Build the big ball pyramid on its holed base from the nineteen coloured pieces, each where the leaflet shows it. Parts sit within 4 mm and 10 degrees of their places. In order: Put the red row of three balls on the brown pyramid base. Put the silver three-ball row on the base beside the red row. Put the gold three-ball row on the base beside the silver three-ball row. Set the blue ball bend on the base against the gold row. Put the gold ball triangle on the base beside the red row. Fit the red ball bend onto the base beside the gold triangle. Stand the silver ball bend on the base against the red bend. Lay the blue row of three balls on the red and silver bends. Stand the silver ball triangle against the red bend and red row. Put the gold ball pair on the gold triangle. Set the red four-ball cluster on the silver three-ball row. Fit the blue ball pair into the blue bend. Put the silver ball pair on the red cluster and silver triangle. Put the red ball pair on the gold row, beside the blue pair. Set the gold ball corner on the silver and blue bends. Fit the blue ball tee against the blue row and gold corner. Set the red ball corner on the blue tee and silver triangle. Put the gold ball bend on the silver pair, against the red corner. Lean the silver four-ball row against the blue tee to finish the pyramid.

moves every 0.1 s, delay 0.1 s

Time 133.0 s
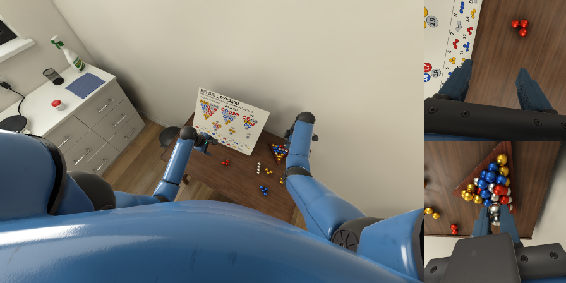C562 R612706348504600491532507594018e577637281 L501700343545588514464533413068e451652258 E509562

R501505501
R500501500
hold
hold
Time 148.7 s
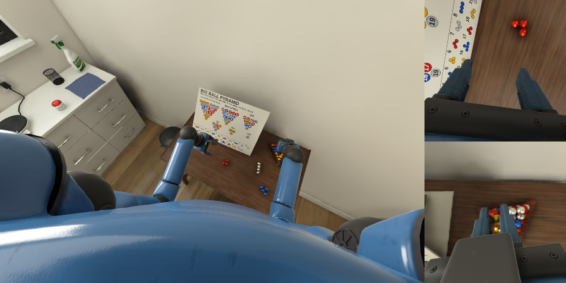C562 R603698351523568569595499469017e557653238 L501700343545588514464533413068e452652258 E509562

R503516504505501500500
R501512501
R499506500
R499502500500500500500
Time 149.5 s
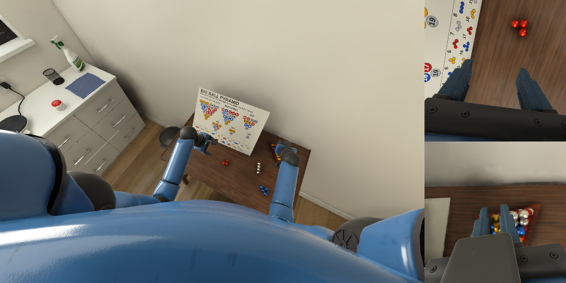C562 R604705353524566572595501468017e558653239 L501700343545588514464533413068e452652258 E509562

R500507501
R500505502
R500503502
R500501501500500500515
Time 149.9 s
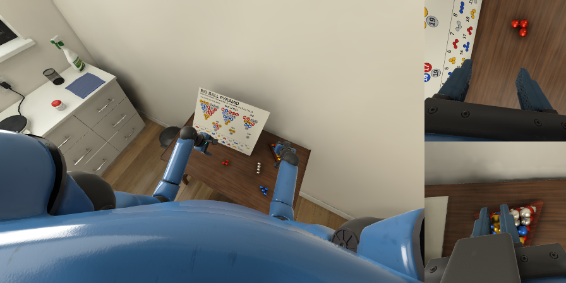C562 R604707353523567571594502467017e558652240 L501700343545588514464533413068e452652258 E509562

R500500500500500500506
hold
hold
hold
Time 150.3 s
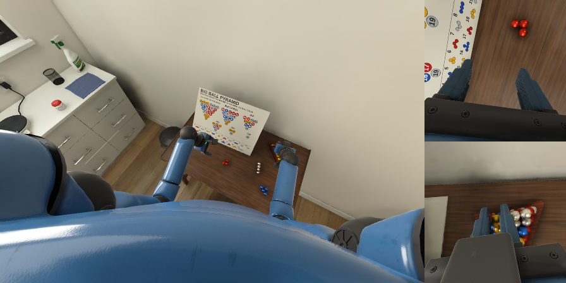C562 R604707353523567571594502467023e559652240 L501700343545588514464533413068e452652258 E509562

hold
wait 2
R498496494
R496491487499499499526
R490487476495498497500
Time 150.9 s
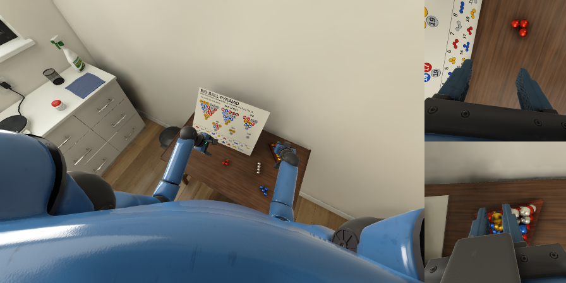C562 R603706350523567570595501468023e557653237 L501700343545588514464532413068e451652258 E509562

R485487468489497495500
R483492464483494492500
R482498463478491491500
R482503464474490492500
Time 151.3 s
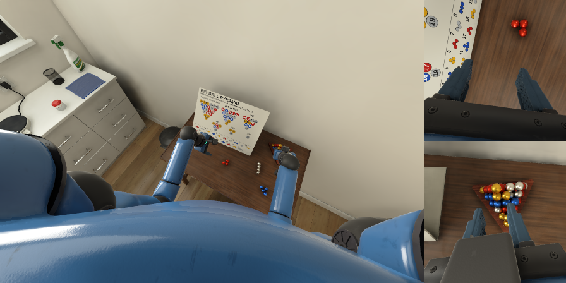C562 R597702337525578558596487476043e554653230 L501700343545588514464533413068e452652258 E509562

R484505465473489493500
R484505465473487495500
R484505463473487496500
R483505463473487498500
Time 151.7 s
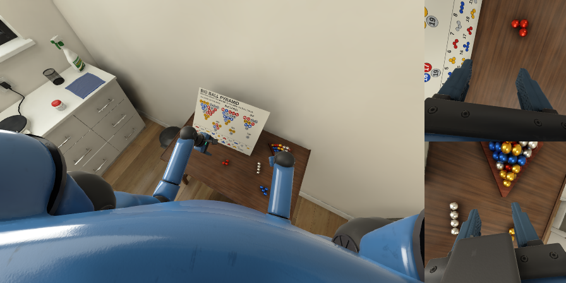C562 R589704321525593528596473502049e554652227 L501700343545588514464533413068e451652258 E509562

R481505463474487501500
R480507463475487503500
R480510463475489504500
R482513466476492505500
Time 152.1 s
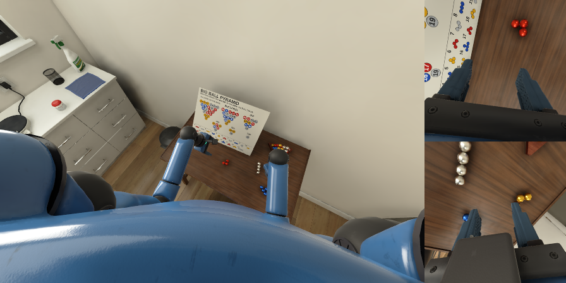C562 R580707303521597492593482532049e555652229 L501700343545588514464533413068e452652258 E509562

R485515470478494505500
R489516476481497504500
R492516482486499503500
R496513489492500501500
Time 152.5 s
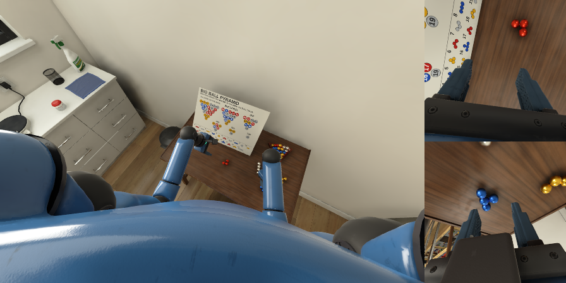C562 R575713293517593468592497540049e556653232 L501700343545588514464533413068e452652258 E509562

R499509493496500500500
R500504497
hold
R500500500
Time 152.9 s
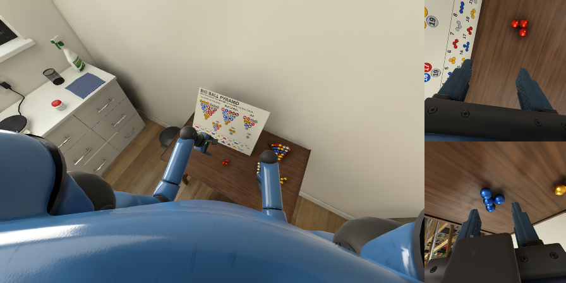C562 R575717290517591462592500540049e556653233 L501700343545588514464533413068e452652258 E509562

hold
R500501500
R501506498500501501500
R502511495
R502513493500501500500
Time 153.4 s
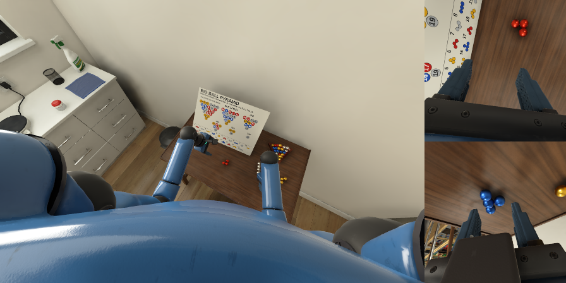C562 R575719289516591462592500539049e556653233 L501700343545588514464533413068e452652258 E509562

R501513494
R501510496
R501506497
R501503499
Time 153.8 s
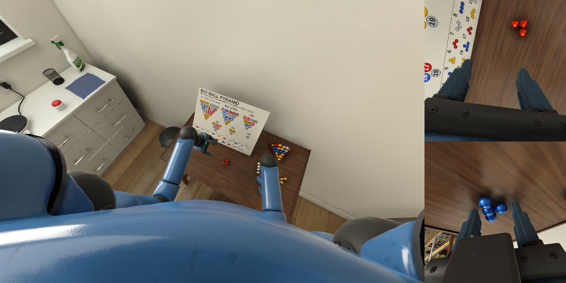C562 R576724287516591462592500539049e556653232 L501700343545588514464533413068e452652258 E509562

hold
hold
R500499500500500500460
R500499499500500500460
R500500499500500500460
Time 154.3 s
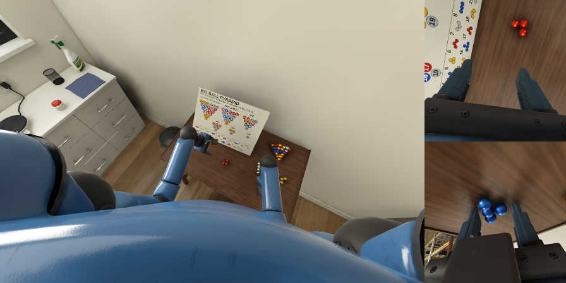C562 R576724287516591462592500539049e556653232 L501700343545588514464533413068e452652258 E509562

R500500500500500500460
hold
hold
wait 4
R499492500
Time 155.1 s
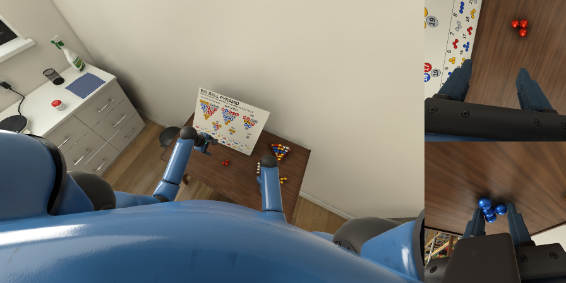C562 R576724287516591462592500539037e556653232 L501700343545588514464533413068e452652258 E509562

R500483501
R505473509505503499500
R511466519510507498500
R516469528515510497500
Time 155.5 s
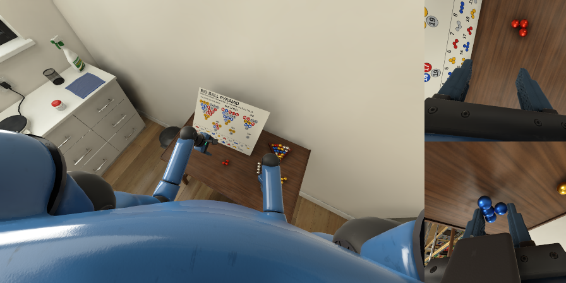C562 R577715290515593467594497535037e555653231 L501700343545588514464533413068e452652258 E509562

R521477536519512496500
R522483541521513497500
R522487543522513498500
R521490543523514499500
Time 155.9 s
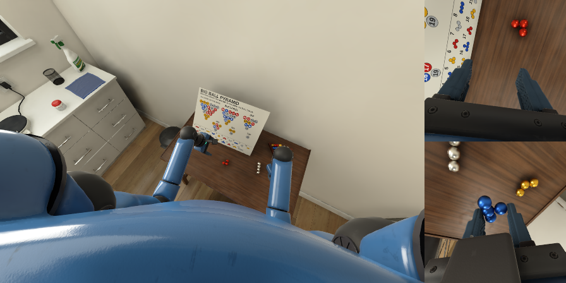C562 R585706304515598488598487518037e556653233 L501700343545588514464533413068e452652258 E509562

R521491543523514500500
R522493542523514502500
R522495542523514503500
R522500540522513503500
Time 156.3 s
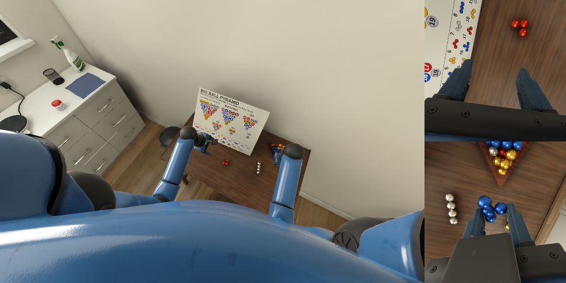C562 R595702323516597519599486491037e557653237 L501700343545588514464533413068e452652258 E509562

R521505537520512504500
R516513529516509504500
R510519519511506503500
R505517509506503501500
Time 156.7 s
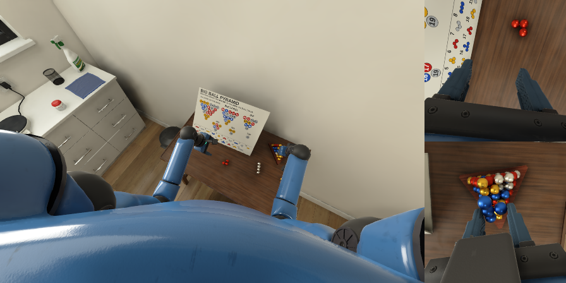C562 R604705339516589543596497471037e559652241 L501700343545588514464533413068e451652258 E509562

R501512502
R499507500501500500500
hold
hold
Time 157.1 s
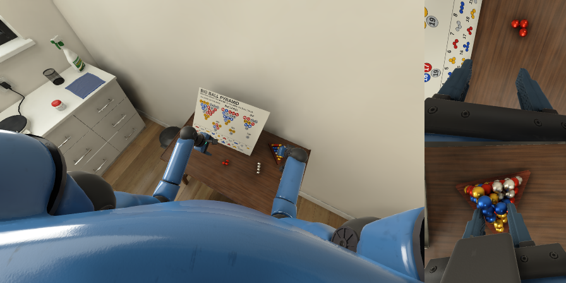C562 R605711341516586548595500468037e560652242 L501700343545588514464533413068e452652258 E509562

hold
R499505500501500500500
R499510500501501499500
R499509500
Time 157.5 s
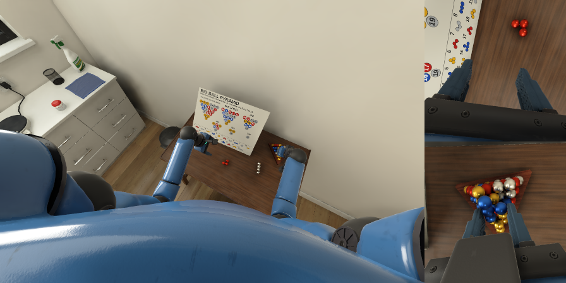C562 R605713341516586549595500468037e560652242 L501700343545588514464533413068e452652258 E509562

R500505500
R501503500
R501501499500500500515
R500500499500500500506
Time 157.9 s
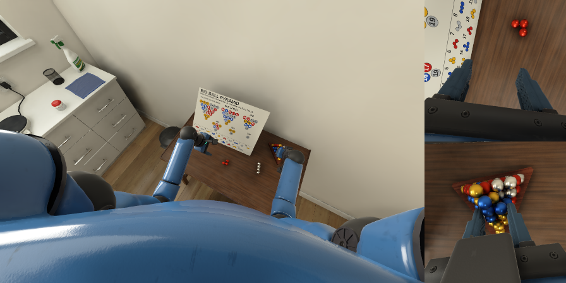C562 R605715341517586549595499467037e560652242 L501700343545588514464533413068e452652258 E509562

hold
hold
hold
R500500500
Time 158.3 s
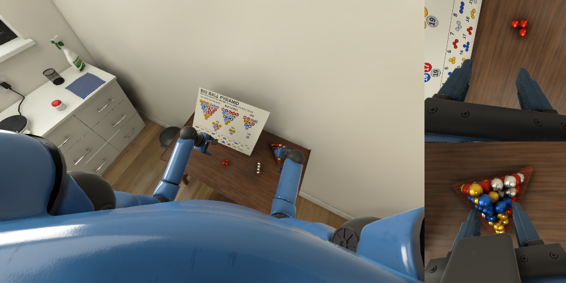C562 R605715341517586549595499467043e560652242 L501700343545588514464533413068e452652258 E509562

hold
hold
R499494497
R495487492500500500506
R485481486501500500500
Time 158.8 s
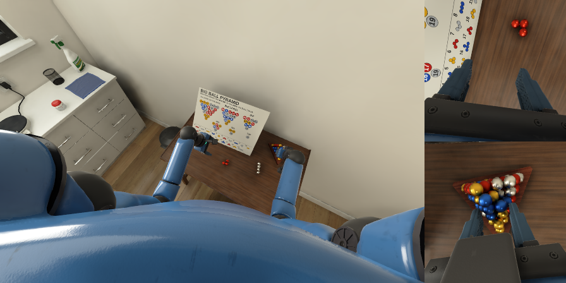C562 R604712340517586549595499467043e559652240 L501700343545588514464532413068e451652258 E509562

R473477482
R459481482502500499500
R448489484503499499500
R444496486503499500500
